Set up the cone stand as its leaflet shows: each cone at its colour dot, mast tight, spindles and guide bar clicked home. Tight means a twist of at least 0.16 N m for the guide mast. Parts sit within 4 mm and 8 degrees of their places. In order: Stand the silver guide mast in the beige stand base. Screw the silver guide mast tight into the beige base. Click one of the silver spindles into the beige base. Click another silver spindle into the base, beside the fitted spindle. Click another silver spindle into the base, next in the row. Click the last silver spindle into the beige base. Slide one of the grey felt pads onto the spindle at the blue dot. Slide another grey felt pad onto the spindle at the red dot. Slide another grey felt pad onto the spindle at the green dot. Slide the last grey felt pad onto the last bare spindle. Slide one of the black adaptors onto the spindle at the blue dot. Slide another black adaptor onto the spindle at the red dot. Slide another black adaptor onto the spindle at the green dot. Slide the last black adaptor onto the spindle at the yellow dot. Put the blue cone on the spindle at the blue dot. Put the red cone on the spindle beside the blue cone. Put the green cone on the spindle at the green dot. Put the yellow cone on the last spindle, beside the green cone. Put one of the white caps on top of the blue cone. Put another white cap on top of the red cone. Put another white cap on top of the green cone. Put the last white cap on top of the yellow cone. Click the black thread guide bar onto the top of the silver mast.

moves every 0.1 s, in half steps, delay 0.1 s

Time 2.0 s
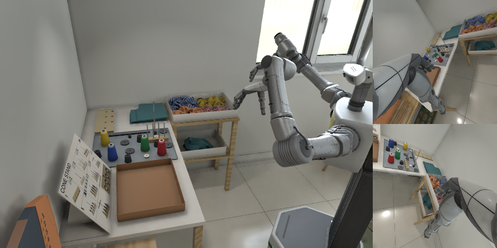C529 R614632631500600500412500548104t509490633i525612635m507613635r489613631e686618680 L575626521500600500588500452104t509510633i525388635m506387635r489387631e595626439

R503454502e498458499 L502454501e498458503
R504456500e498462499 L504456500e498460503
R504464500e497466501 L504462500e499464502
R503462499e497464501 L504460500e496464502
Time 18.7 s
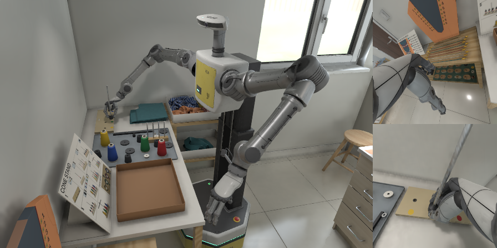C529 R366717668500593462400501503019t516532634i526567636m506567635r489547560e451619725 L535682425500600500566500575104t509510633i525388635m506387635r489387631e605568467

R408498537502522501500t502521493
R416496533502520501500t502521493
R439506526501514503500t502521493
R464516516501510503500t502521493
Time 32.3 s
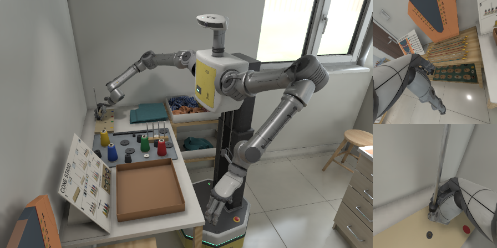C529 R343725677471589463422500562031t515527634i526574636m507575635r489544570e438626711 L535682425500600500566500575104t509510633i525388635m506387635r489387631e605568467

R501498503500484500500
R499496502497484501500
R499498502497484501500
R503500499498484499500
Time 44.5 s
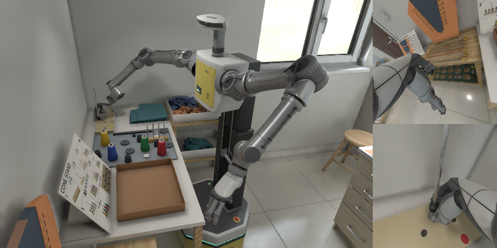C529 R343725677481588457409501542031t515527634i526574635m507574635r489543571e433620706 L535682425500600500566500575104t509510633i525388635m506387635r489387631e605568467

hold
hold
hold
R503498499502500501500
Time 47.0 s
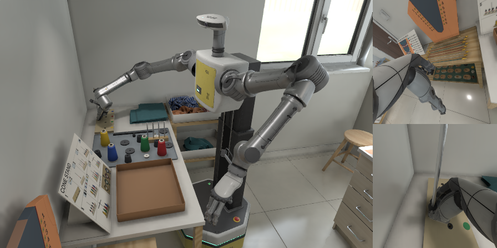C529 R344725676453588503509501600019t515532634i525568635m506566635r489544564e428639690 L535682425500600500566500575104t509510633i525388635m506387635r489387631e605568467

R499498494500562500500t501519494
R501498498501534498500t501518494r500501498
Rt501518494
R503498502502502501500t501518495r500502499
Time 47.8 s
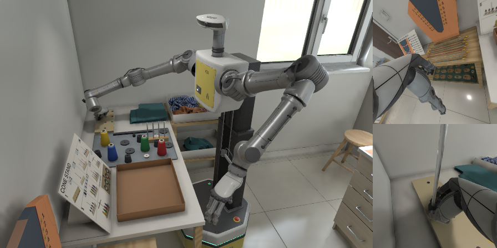C529 R343725676461588526554500584019t516532634i526568635m506567635r489547560e421643666 L535682425500600500566500575104t509510633i525388635m506387635r489387631e605568468

R502498504499490502500
R502496504499478502500t500499500m500501500
R502496508500446500500t500499500i500501500m500501500e517476586
R502498513500414500500t500497500i500503500m500503500
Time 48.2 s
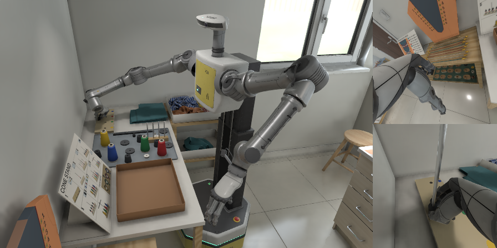C529 R343725676457588520541500591023t515530634i526571636m506569635r489545560e422642672 L535682425500600500566500575104t509510633i525388635m506387635r489387631e605568467

R505500515498398499500i500503500m500503500
R504500512498392499500m500504500
R500500512498388499500m500502500r500500501
R496498510498388499500m500502500r500499506
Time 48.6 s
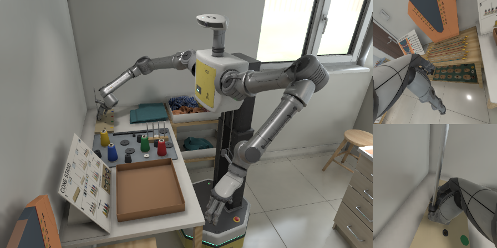C529 R343725677456589485466499594030t515528634i526574636m506573635r489545560e430633699 L535682425500600500566500575104t509510633i525388635m506387635r489387631e605568467

R499496506497414501500
R499494506497446501500r500499506
R500496504497464501500m501500500r500499506
R498498503497468501500i500501500
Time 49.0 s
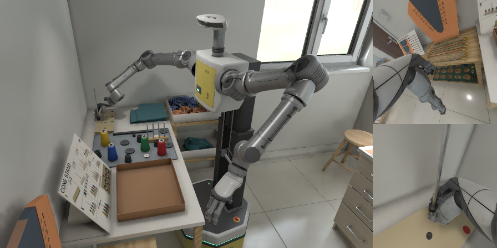C529 R343725677472589464421500561031t515527634i526574636m506574635r489544567e436625710 L535682425500600500566500575104t509510633i525388635m506387635r489387631e605568467

R500500500497468501500
R499496502497470501500
R497492505499482502500
hold
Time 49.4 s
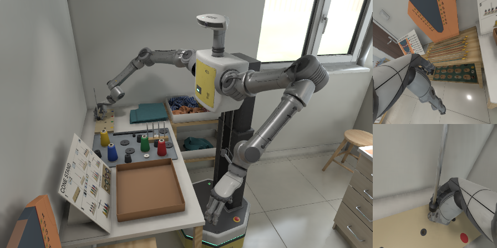C529 R344726677481588458410501544031t515527634i526575636m507574635r489543571e434621707 L535682425500600500566500575104t509510633i525388635m506387635r489387631e605568467

hold
hold
Rt500501500i500498500m500499500
Rt501504500i500495500m500495500
Ri500494500
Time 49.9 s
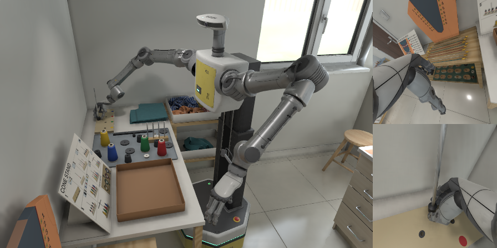C529 R343725677481588457409500542031t515527634i526574636m507574635r489543571e433619706 L535682425500600500566500575104t509510633i525388635m506387635r489387631e605568467

R501498498500502500500t501504500i500494500m500495500
Rt500501500i500494500m500495500
R503498499500502500500t500499500i500499500m500495500
R504500498500506500500t500504499i499497499m499499499
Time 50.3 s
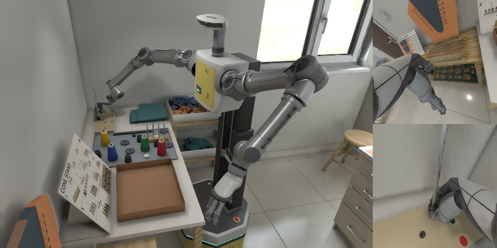C529 R343725677480588457410500543022t515530634i526568636m507568636r489543571e433619706 L534682425500600500566500575104t509510633i525388635m506387635r489387631e605568467

R507500497500514500500t501512497i499494498m499496498r500500498
R508500498500536500500t502519495i498491497m499493496r500500497
R507500497500558500500t501517495i498490496m500491496r500500497e515542507
R506498494501580503500t501515495i498489496r500500497e489534476
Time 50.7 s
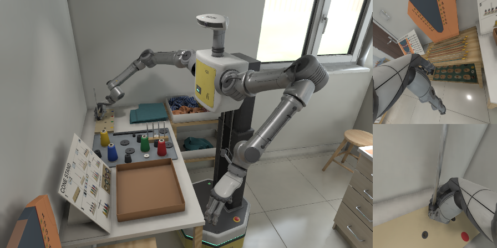C529 R343725677477588459414501551020t516532634i526569636m507568635r489543570e437625711 L534682425500600500566500575104t509510633i525388635m506387635r489387631e605568467

R505496492501598503500t501515496r500500497e467536447
R504496490502604501500t501516495r500500497
R502496489502604501500t501516495i498490497r500501497
R499496490500606500500t501517495m499493497r500501497
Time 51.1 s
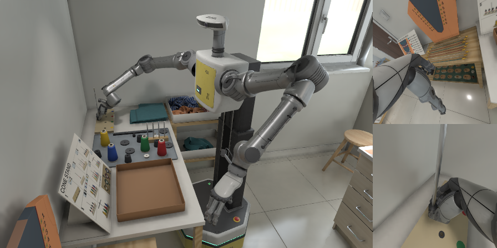C529 R343725677455588485470501595019t515532634i526567635m507567635r489544565e432633702 L534682425500600500566500575104t509510633i525388635m506387635r489387631e605568467

R497496489500602500500t501517495r500501497
R499496490502584501500t501518495i499492498r500501497
R500496493502562501500t501517495
R500496496500536500500t501517495i499491497r500501499
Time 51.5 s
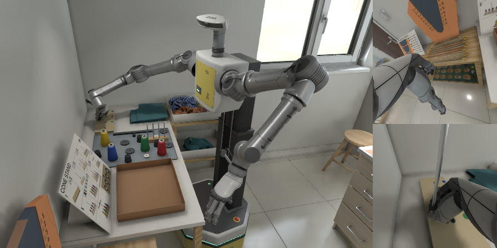C529 R343725676457588519541501591019t516532634i526568635m506567634r489545562e423642676 L534682425500600500566500575104t509510633i525388635m506387635r489387631e605568468

Rt500516495i498490497r500501499
Rt500516495
Rt500516495
Rt500516495
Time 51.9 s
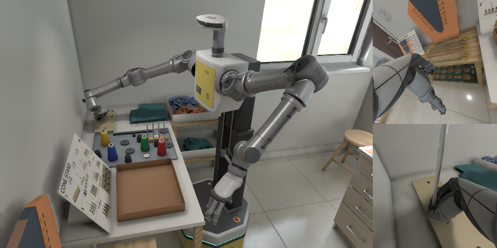C529 R343725676460588525554501584019t516532634i526568636m506567635r489546560e421643667 L534682425500600500566500575104t509510633i525388635m506387635r489387631e605568468

Rt500516495
Rt500508498i499495499m500496499
R502496501500498500500t500499500i500499500m500499500
R502496501500492500500i500501500m500501500
R503498502500486500500t500499500
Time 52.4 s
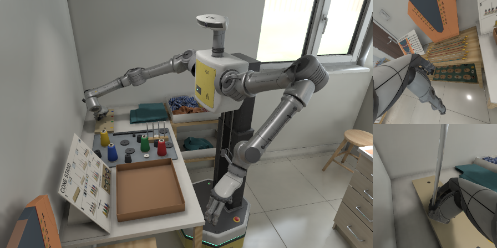C529 R343725676460588525553500585021t515531634i526569636m506568635r489546560e421643667 L535682425500600500566500575104t509510633i525388635m506387635r489387631e605568468

R501496506500464500500t500499500m500501500
R500498512500430500500i500500499m500501500e525468607
R502498515499406502500t499496500i500503499m500503499e534452627
R505500515500398500500t500498500m500503499
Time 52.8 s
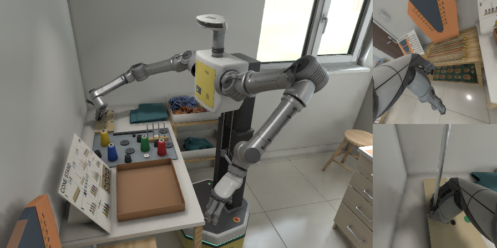C529 R343725676453588508517500599024t515530634i526570635m506571635r489546560e424639682 L534682425500600500566500575104t509510633i525388635m506387635r489387631e605568468

R504500512498394499500
R500500512498392499500t500499500i500502500r500499503
R498498511498400499500r500499506
R497498508498414499500m501500500r500499506
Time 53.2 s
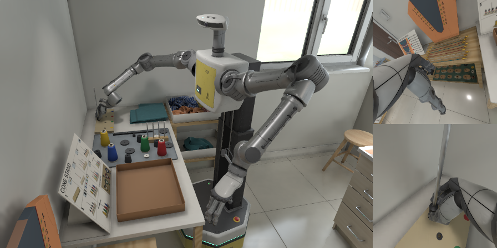C529 R343725677462589473442500581030t515528634i526574635m506574635r489546562e433629705 L535682425500600500566500575104t509510633i525388635m506387635r489387631e605568467

R499498506497426501500r500499506
R496494507496452502500r500499505
R496492507498482503500r500499504
Rr500499503
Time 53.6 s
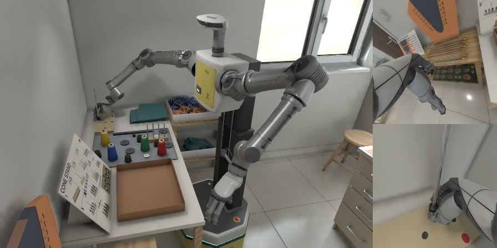C529 R342725677478588459412500548031t515527634i526575635m507574635r489544569e435622709 L534682425500600500566500575104t509510633i525388635m506387635r489387631e605568467

R503498502m500501500
Rm500501500
Rm500501500
Rt500502500i500498500m500498500
Rt501504500i500496500m500496500
Ri500496500
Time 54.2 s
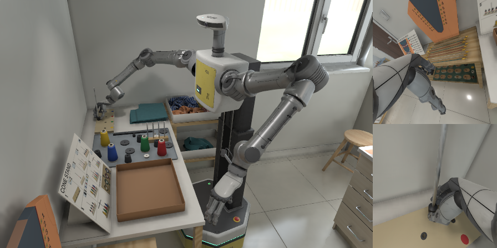C529 R343725677477588459412500548031t515528634i526575635m507574635r489543571e435622709 L534682425500600500566500575104t509510633i525388635m506387635r489387631e605568467

R502498501500502500500t500499500i500496500m500496501
R502498501i500496500m500496501
R503498499500502500500i500496500m500496500
R503498499500504500500t500499500i500495500m500495500
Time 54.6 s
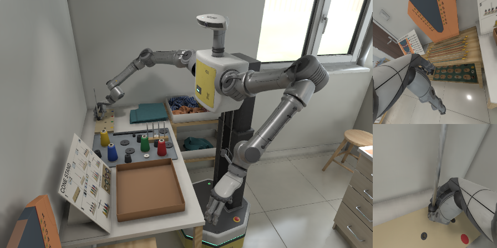C529 R343725677477588459413500549025t515528634i526569635m507569635r489543571e435622709 L535682425500600500566500575104t509510633i525388635m506387635r489387631e605568467

R503498499500508500500i499495500m500499500
R504500498500520500500t500502500i499499500
R507500497500542500500t501508499i499497499m500497498r500500499
R507498497500562500500t501515497i499494498m500493497r500500497
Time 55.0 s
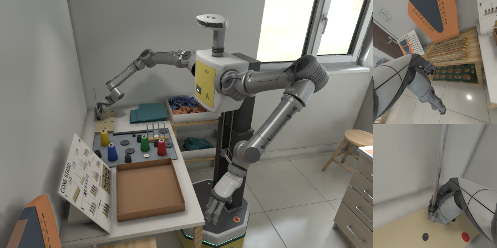C529 R343725677474588461417500556024t515527634i526566636m507567636r489543571e436624710 L534682425500600500566500575104t509510633i525388635m506387635r489387631e605568467

R508498495502582501500t501518495i498491497m499491496
R507498493502596501500t501516495r500500497
R505498492502600501500t501518495i498490497m499490496r500500497
R504498490500600500500t501518495r500500497
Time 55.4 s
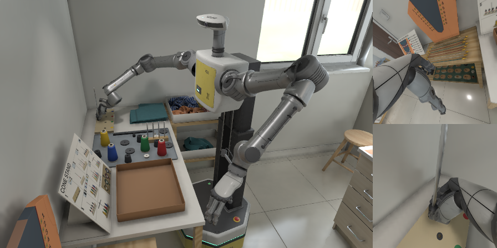C529 R343725677457588481461501592020t515531634i525566635m506566635r489543568e434632704 L535682425500600500566500575104t509510633i525388635m506387635r489387631e605568467

R502498489500600500500t501518495m500491497r500500497
R500498488501592498500t501519495r500501497
R499498490501576498500t501519495r500501497
R500498493502554501500t501519495r500501497
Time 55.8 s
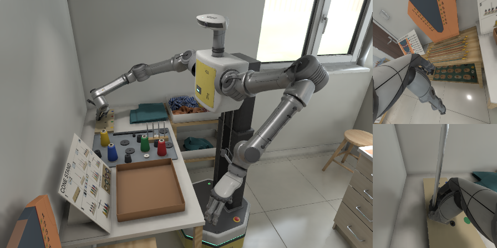C529 R343725677455588514532501595019t515530634i525565636m506566635r489544564e424641680 L534682425500600500566500575104t509510633i525388635m506387635r489387631e605568467

R502498497502526501500t501518495
Rt501518495r500501498
Rt501518495
Rt500518495r500502499
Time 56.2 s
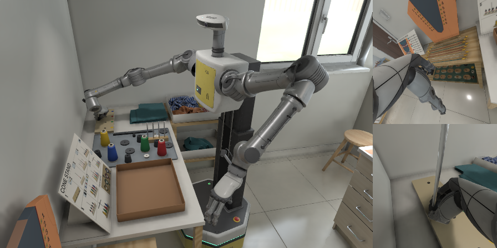C529 R343725676460588526555500584019t515531634i525566636m506566635r489545562e421643667 L534682425500600500566500575104t509510633i525388635m506387635r489387631e605568467

Rt500511497i499494498m500494498r500501500
R501498498500498500500t500502500i500499500m500499500r500499501
R501498498500494500500t500499500i500501500m500501500
R503498499500488500500
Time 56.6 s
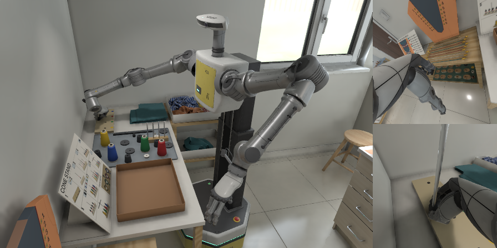C529 R343725676460588525554500584020t515531634i526567636m506567636r489546561e421643667 L535682425500600500566500575104t509510633i525388635m506387635r489387631e605568467

R501498503499470502500t500499500i500500499
R501498510499436502500t500498500m500500499e519472602
R503498514500410500500t499496500i499502500m500503500
R505500515499398497500t499496500i499507500m500506499r500499504
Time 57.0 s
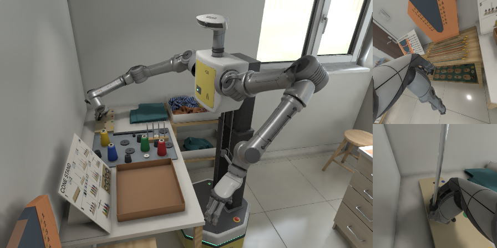C529 R343725676456588518538500593024t515530634i526570636m506569636r489545561e424640680 L534682425500600500566500575104t509510633i525388635m506387635r489387631e605568467

R502500513498394499500t500498500i500506500m500507499r500499506
R500498512498394499500m501504499r500499506
R498498511498398499500t500501500m501500500r500500506
R499498509498408499500
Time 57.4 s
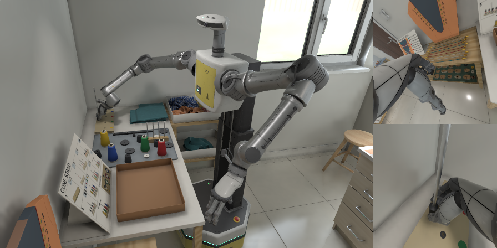C529 R343725677459589479454499589033t515526634i526575636m506576635r489543567e433629704 L535682425500600500566500575104t509510633i525388635m506387635r489387631e605568467

R500498507497420501500i500499500
R497494508496448502500
R496492507498478503500
hold
